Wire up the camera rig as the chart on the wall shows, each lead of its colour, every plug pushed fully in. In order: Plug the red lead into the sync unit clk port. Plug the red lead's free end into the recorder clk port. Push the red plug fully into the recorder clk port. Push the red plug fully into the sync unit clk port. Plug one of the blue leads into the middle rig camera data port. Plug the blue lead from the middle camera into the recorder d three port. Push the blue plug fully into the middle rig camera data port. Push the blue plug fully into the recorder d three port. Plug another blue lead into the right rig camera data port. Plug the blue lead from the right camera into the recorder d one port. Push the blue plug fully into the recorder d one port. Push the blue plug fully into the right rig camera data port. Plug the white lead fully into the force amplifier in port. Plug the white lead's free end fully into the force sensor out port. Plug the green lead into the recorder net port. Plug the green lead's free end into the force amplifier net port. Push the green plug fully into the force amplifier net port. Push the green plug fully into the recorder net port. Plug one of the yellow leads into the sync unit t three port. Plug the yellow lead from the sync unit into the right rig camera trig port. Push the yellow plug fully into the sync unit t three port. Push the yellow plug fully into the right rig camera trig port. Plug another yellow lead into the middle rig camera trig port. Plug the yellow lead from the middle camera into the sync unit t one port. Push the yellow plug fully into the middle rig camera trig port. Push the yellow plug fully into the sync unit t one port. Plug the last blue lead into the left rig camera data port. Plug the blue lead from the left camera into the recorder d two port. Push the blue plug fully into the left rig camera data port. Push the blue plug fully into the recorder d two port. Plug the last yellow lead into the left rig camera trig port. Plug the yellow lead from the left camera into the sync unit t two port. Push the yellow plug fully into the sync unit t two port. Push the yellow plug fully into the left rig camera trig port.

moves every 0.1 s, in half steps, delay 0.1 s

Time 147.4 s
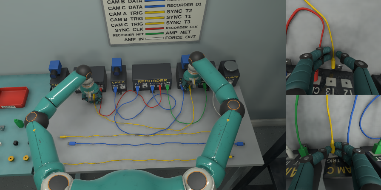C555 R559775451499600508400500495006t500487645i512510646m488510646e586715376 L431783434501600501401501486010t500514645i512486647m488487646e391728371

L501504502t500495500i500505500m500505500
Lt500495500i500505500m500504500
Lt500495500i500505500m500504500
Lt500495500i500505500m500505500
Lt500495500i500506500
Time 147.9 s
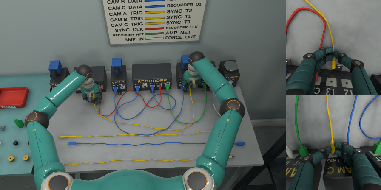C555 R559775451499600508400500495006t500487645i512510646m488510646e586715376 L431783434500600500401500486000t500509646i512492647m488492647e391728371

L500504500t500494499i500507499m500500499
L500506500t500497499i500503499m500502499
Lt500493497i500506497m500506498
Lt500492496i500507497m500508498
L500506500
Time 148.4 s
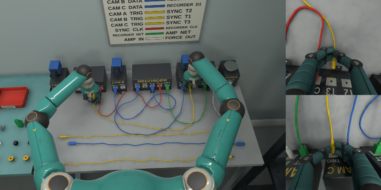C555 R559775451499600508400500495006t500487645i512510646m488510646e586715376 L431783434500600500401500486000t500507646i512494648m488493647e391728371

L497506495500504500500t500491496i500507497
L493506486500510500500i500507497m500508497
L488504474498516501500t500490495i500508496m500508496
L483504470498520501500t500489495m500509496
L481502472500520500500
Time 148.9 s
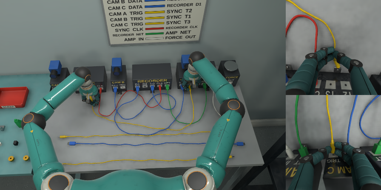C555 R559775451499600508400500495005t500487645i512510646m488510646e586715376 L429783430500600500400500494000t500506646i512495647m488495647e388728369

L482502473500520500500
L489502479497516499500
L492502484497512499500
L495502492500508500500t500494497i500505498m500504498
Lt500504499i500496499m500495499
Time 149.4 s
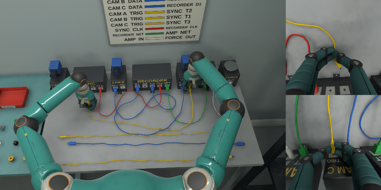C555 R559775451499600508400500495005t500487645i512510646m488510646e586715376 L426783424500600500400500509000t500506646i512495647m488495647e382728365

Lt500513500i500487500m500487500
Lt500515500i500486500m500485500
Lt500514500i500488500
Lt500510500
Lt500507500i500496500m500498500
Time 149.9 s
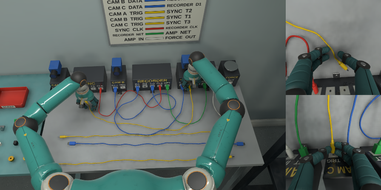C555 R559775451499600508400500495005t500487645i512510646m488510646e586715376 L426783424500600500400500510023t500521645i512482646m488481646e381728364

Li500499500
Lt500497500i500502500m500502500
L500500500t500491498i500505499m500505499
L499488503t500489497i500507498m500506498
L499470506t500492498e502478503
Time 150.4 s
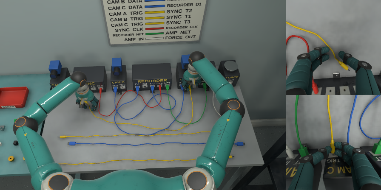C555 R559775451499600508400500495005t500487645i512510646m488510646e586715376 L426783424500600500400500510020t500520644i512483646m488483646e381728364

L501458516t500503502i500496501m500496501
L504458531m500495502
L505464537
L505472533
L503484519
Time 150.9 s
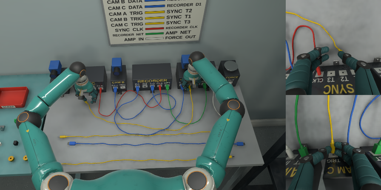C555 R559775451499600508400500495005t500487645i512510646m488510646e586715376 L426773431500600500400500510023t500520646i512481646m488481647e385723368

hold
hold
hold
hold
L497502502500494500500t500499500m500501500
L495504503500486500500t500496498i500503499m500503499
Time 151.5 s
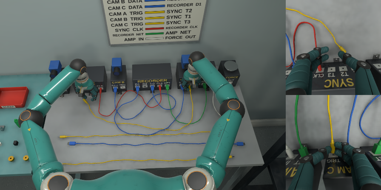C555 R559775451499600508400500495005t500487645i512510646m488510646e586715376 L427772432500600500400500509023t500521646i512480646m488481647e388722369

L492506503500478500500t500498500i500502500m500502500
L491506504500472500500t500497499m500502499
L489506505500468500500t500494498i500504499m500505499
L489508505500466500500t500499500i500501500m500501500
L488508503500466500500t500502502m500499501
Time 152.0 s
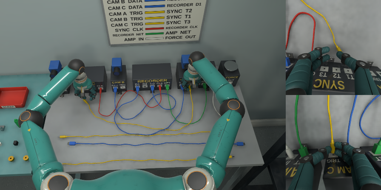C555 R559775451499600508400500495005t500487645i512510646m488510646e586715376 L424773433500600500401500485014t500515644i512484646m488485646e387723369

L488506503500466500500t500504502i500499501
L486504504500466500500
L487506506500466500500m500499500
L487506506500466500500
L489506505500466500500
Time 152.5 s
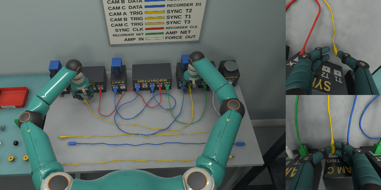C555 R559775451499600508400500495005t500487645i512510646m488510646e586715376 L421775435500600500411500454019t500519646i512483647m488483647e387724369

L489508502500468500500e497498499
L491510504500474500500e497498499
L493514504500482500500
L497520502500488500500
L499524503500494500500
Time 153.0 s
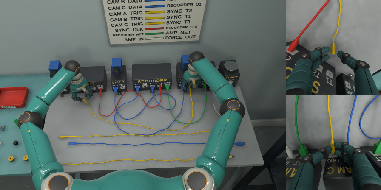C555 R559775451499600508400500495005t500487645i512510646m488510646e586715376 L418778436500600500425500434019t500519646i512483647m488483647e386725368

L501526502
L503524501
L502520499
L500512500
hold
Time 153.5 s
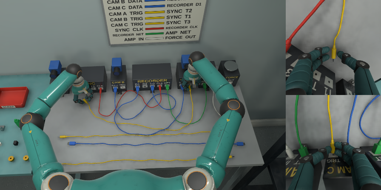C555 R559775451499600508400500495005t500487645i512510646m488510646e586715376 L419783436500600500426500433019t500519646i512483647m488483647e387728368

hold
Lt500496500i500504500m500504500
Lt500495500i500505500m500505500
Li500505500
Lt500495500i500505500m500505500
Lt500495500i500505500m500505500
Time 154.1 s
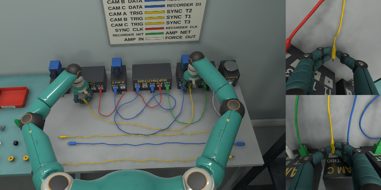C555 R559775451499600508400500495005t500487645i512510646m488510646e586715376 L418783436500600500426500433011t500515645i512487647m488487647e387728368

Lt500495500i500505500m500505500
L500508500t500497499i500502499m500502499
Lt500493497i500504498m500504498
Lt500489494i500507496m500507496
Lt500489495i500508497
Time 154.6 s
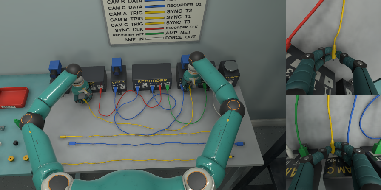C555 R559775451499600508400500495005t500487645i512510646m488510646e586715376 L418783436500600500426500433007t500513646i512489647m488489647e387728368

L500504500i500508497m500508497
L500492500
L503478501
L504462499
L505456497
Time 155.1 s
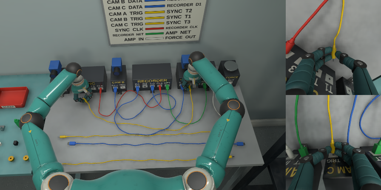C555 R559775451499600508400500495005t500487645i512510646m488510646e586715376 L419780436500600500426500433006t500513645i512490646m488490646e387727368

L504462495
L503472498
L500486500
hold
Rt500509497i500491496m500493497 L500500500
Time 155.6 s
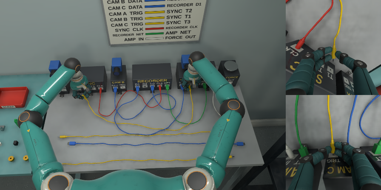C555 R559775451499600508400500495005t500487645i512510646m488510646e586715376 L419773435500600500426500433006t500513645i512490646m488490646e387723369

hold
hold
L503486491500504500500
L508474483500510500500
L512474485500520500500
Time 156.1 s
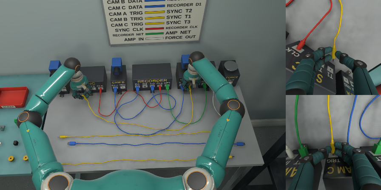C555 R559775451499600508400500495005t500487645i512510646m488510646e586715376 L420770434500600500424500435006t500513645i512490646m488490646e386723368

L516482492500528500500
L518488498500534500500e509490506
L519492500498536501500e512488507
L521494503498536501500
L522496505500536500500
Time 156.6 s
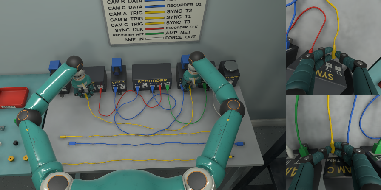C555 R559775451499600508400500495005t500487645i512509646m488510646e586715376 L425766432500600500409500459006t500513645i512490646m488490646e387720369

L519498507500536500500
L520502508500536500500
L518512512500534500500
L514522517500528500500
L507534522500516500500
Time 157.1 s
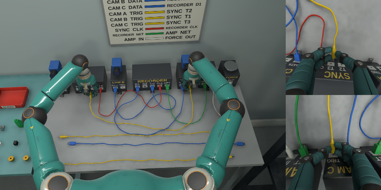C555 R559775451499600508400500495005t500487645i512509646m488510646e586715376 L430768435500600500400500491006t500513645i512490646m488490646e391720371

L502540525
L499532524
L497518521
L496506512
hold
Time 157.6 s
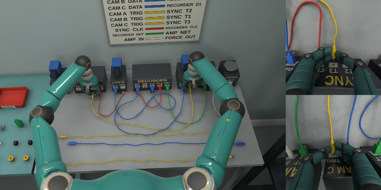C555 R559775451499600508400500495005t500487645i512509646m488510646e586715376 L430775441500600500400500495006t500513645i512490646m488490646e397724374

L500500500
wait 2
L499500503
L499498506
Rt500510496i500493497m500494498 L500498507
L500500507
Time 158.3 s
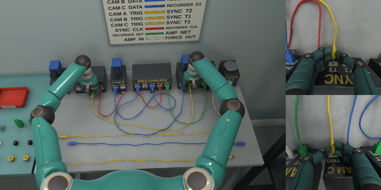C555 R559775451499600508400500495005t500487645i512509646m488510646e586715376 L430775441500600500400500495006t500513645i512490646m488490646e398724374

L500500507
L500500507
L500502507
L502502506
L501500504
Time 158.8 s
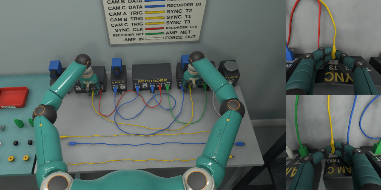C555 R559775451499600508400500495005t500487645i512509646m488510646e586715376 L430775443500600500400500495006t500513645i512490646m488490646e400723375

L498500504
L499500506
L499500506
L499500506i500509496
L498500508
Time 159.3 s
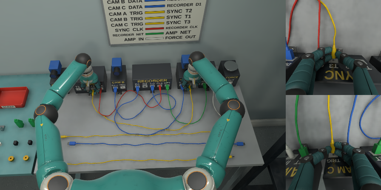C555 R559775451499600508400500495005t500487645i512509646m488510646e586715376 L430775444500600500400500495006t500513645i512490646m488490646e401723376

hold
hold
hold
hold
L499500503498500501500
hold
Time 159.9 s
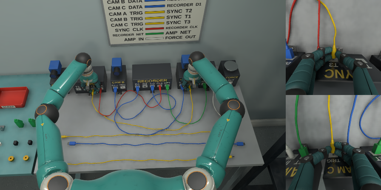C555 R559775451499600508400500495005t500487645i512509646m488510646e586715376 L429775445500600500400500495006t500513645i512490646m488490646e402723376

L499502503500500500500
hold
hold
hold
R499502503 L501500504
Rt500508497i500495498m500495498 Lt500493498i500506498m500506498
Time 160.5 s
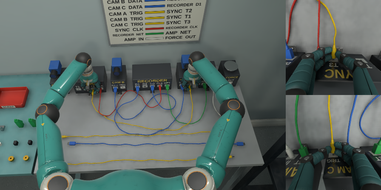C555 R559775451499600508400500495005t500487645i512509646m488510646e586715376 L430775445500600499400500495006t500513645i512490646m488490646e402723376

Rt500503499i500498499m500498499 Lt500498499i500502499m500502499
R501504502t500499500i500501500m500501500 L501500502t500501500i500499500m500499500
R502504499502498499500t500498500i500502500m500502500 L499500498504502499500t500502500i500498500m500498500
R502502496503496501500t500497500i500503500m500503500 L499502496509504499500t500503500i500497500m500496500
R502502492506492501500t500496500i500504500m500504500 L499506491516506499500t500504500i500496500m500496500
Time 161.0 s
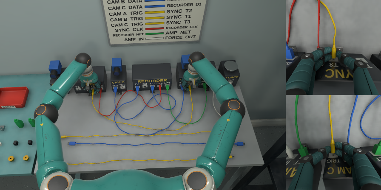C555 R559775451499600509400500494009t500485646i512511646m488511646e586715376 L430774445500600502400500497010t500515645i512488647m488488647e401723376

R502504489507492500500t500496500m500504500 L500508488519508500500t500502500
R501502490506494501500t500498500 L501504490513506498500i500497500m500497500
R499500496503496501500 L502500496509502499500t500501500i500497500m500497500
Li500498500
hold
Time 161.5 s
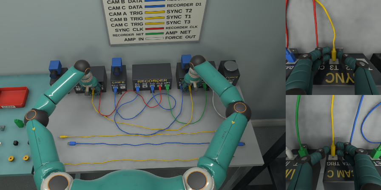C555 R559776449498599513401500488016t500481646i512515646m488515646e591715373 L430776443500599514400500501017t500518646i512483647m488483647e391725371

L500500500
Rm500501500
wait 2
R501500497 L500500500500502500500
R499498496502500499500t500505500i500497501m500497501 L498500501t500496500i500504500m500504500
Ri500496501 Lt500495500i500505500m500505500
Rt500505500i500495500m500496500 Lt500495500i500505500m500505500
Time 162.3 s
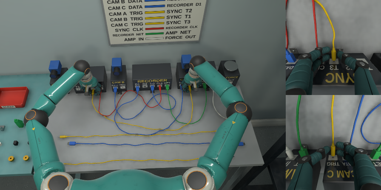C555 R559775449499599514401500488013t500484646i512514647m488515647e591715373 L430776443500599514400500502016t500517646i512484647m488484647e391725371

Rt500505500i500494500m500494500 Lt500495500i500505500m500505500
Rt500503500i500494500 Lt500495500i500505500m500505500
Rt500501500i500498500m500499500 Lt500500499i500500499m500505500
Rt500511496i500492497m500493497 Lt500492496i500506497m500506497
Rt500519491i500486493m500487494 Lt500484492i500512494m500511494
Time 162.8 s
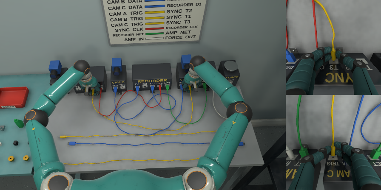C555 R559775449499599514401500488007t500486646i512510648m488511647e592715373 L430776443500599514400500502008t500514646i512488647m488489647e391725371

Rt500524488i500481491m500482492 Lt500478489i500516493m500515492
Ri500482491
L501500502i500516493m500515493
R501500504 L501498504
R500498507 L500496507
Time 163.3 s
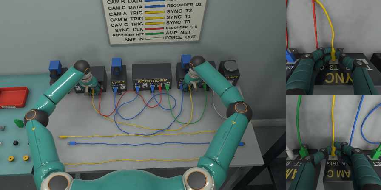C555 R559775449499599514401500488003t500489646i512509647m488510647e592715373 L430776443500599514400500502005t500511645i512489646m488489646e391725371

R500496512 L500498512
R502496513 L500498514
R500498514 L500498514
R498498516 L498498516
R499498517 L500498519
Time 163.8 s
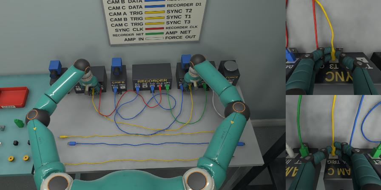C555 R559775450499599513401500488003t500489646i512509647m488510647e590715374 L429775444500599513400500502005t500511645i512489646m488489646e393725372

R499500520 L502498521
R498500523 L500498519
R498500523 L500496519
L500496519
hold
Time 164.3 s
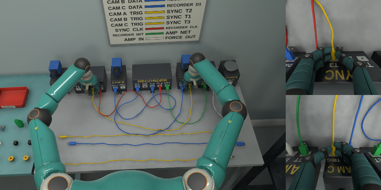C555 R559775451499599512401500489003t500489646i512509647m488510647e587715375 L429775445500599513400500502005t500511645i512489646m488489646e395725373

hold
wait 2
R498502511 L500496512e498492501
R499502506m500484492 L501496504t500485493i500512495m500512495e491490497
R499502503t500515492i500489494m500490494 L501496502t500495498i500504499m500504499
R499500503t500502497i500500498m500500498 L500496500t500501500i500499500m500499500
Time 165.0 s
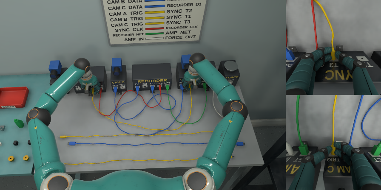C555 R559775451499599513401501489003t500489646i512509647m488509647e588715375 L429775445500599513400500502005t500511645i512489646m488489646e394724372

R500498500t500493500i500508500m500508500 L502494499t500502500i500498500m500498500
R501490497t500492500i500509500m500509501 L499488496t500503500i500496500m500497500
R501476490t500492501i500509500m500508501 L500472488t500503500i500496500m500496500
R501460480500502500500i500505500 L498460479500498500500t500503500m500496500
R509454466498510501500i500503500 L494454466499488498500t500505500i500496500m500495500
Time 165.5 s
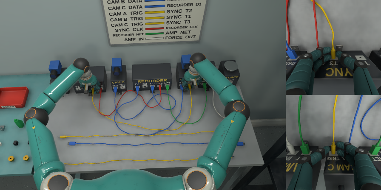C555 R559772450499599514401500488019t500481645i512517646m488517647e590714374 L429772444500599514400500502013t500515645i512485646m488486647e391723372

R519456456498522501500m500501500 L486456454497478499500i500496500m500496500
R528470455498530501500 L480472448497470499500t500503500m500497500
R535488458497536502500 L477490450496464498500m500498500
R536498460494538502500e532486469 L476498456494462499500t500501500e478502488
R533498459496536501500 L478498459494464499500e471492478
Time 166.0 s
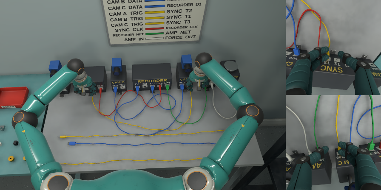C555 R565763440501599513401499510023t500479646i512520647m488519647e599709366 L426763432498599513402501480022t500520645i512480646m488481647e382719366

R533498459496536501500 L477496458496464498500
R535498458496536501500 L474494457496464498500
R537496459497538502500 L474498457496462498500
R539496458497538502500 L474498457497462499500
R537496459497536502500 L475498454497464499500
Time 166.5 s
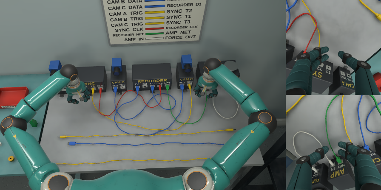C555 R575763428503600509410499544023t500479646i512520647m488520647e608706357 L419762420496600508415501447023t500521645i512480646m488480647e374718359

R535498458497536502500 L475500454496464498500
R532500458497536502500 L475502454496464498500
R531502456497536502500 L475502454498462497500
R534504456497538502500 L475502454498462497500
R532504458497538502500 L476502456496464498500
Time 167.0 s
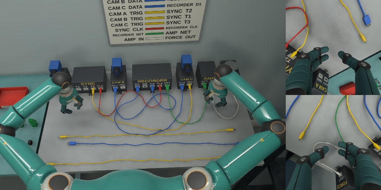C555 R584762417504600505430499572023t500479646i512520647m488520647e615704347 L412762408496600505438501421023t500521645i512480646m488480647e366716349

R532502458497536502500 L476504456496464498500
R534502456499536503500 L476506456498464497500
R536504457499536503500 L476506456498464497500e476476453
R535502458498536504500 L476504456498464497500e478472452
R535504458498536504500 L477502458498462497500e478482452
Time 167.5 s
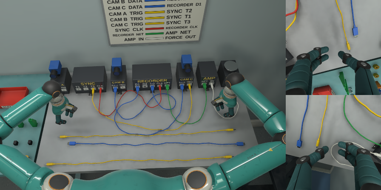C555 R594763405503600502460499591023t500479646i512520647m488520647e621702334 L406764395497600502469501405023t500521645i512480646m488480647e359712338

R536508457497536502500 L477504458498464497500e480484451
R534518461498534501500 L478512459498466497500e484482453
R528526470499530503500 L482520466498470497500e487482458
R518532481499518503500 L489528476499482498500
R509532492498508501500 L495532489500492500500
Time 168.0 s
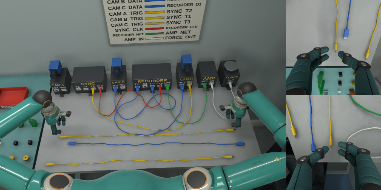C555 R603767394500600500491500600023t500479646i512520647m488520647e623699323 L400766384500600500501500400024t500521645i512480646m488480647e354707325

R503520498 L498524497
hold
R500500500
hold
hold
R502516499 L497516499
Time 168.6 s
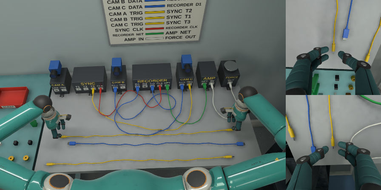C555 R604771393500600500495500600023t500479646i512520647m488520647e624700323 L400771383500600500505500400024t500521645i512480646m488480647e354707324

R502532499 L497534499
R503540498502500499500 L497542499500498500500
R503540498 L497542499
R501532497 L499534498
R500522500 L500524500
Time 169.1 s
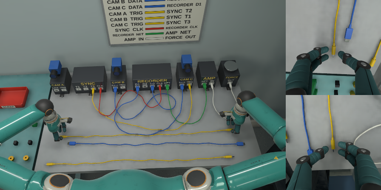C555 R605779393500600500495500600023t500479646i512520647m488520647e624701323 L399779382500600500506500400024t500521645i512480646m488480647e353709324

R501518502 L500518500
R501514502 L500516500
R498508501 L500510500
hold
hold
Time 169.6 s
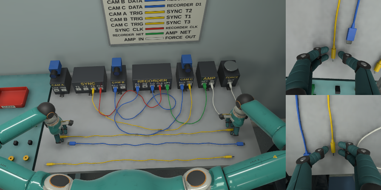C555 R605783393500600500495500600023t500479645i512520646m488520647e624701324 L399783382500600500506500400023t500521645i512480646m488480646e353711325

Rt500504500i500496500m500496500 Lt500497500i500504500m500504500
Rt500505500i500495500m500495500 Lt500496500
Rm500495500 Li500504500m500505500
Rt500505500i500495500m500495500 Lt500496500i500504500m500505500
Rt500505500i500495500m500495500 Lt500496500i500504500
Rt500505500i500495500m500495500 Lt500496500i500504500m500504500
